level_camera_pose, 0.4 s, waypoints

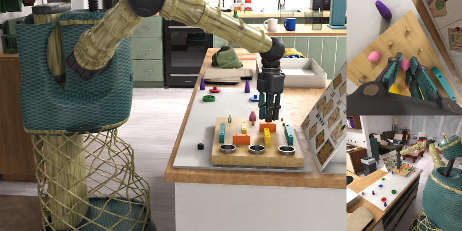R 328 479 1526, 0 100 0, 50 0 -87, 22. Base. Camera 562, -1 30 95, 100 2 0
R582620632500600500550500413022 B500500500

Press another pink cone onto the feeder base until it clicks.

R582624632500600500550500413000
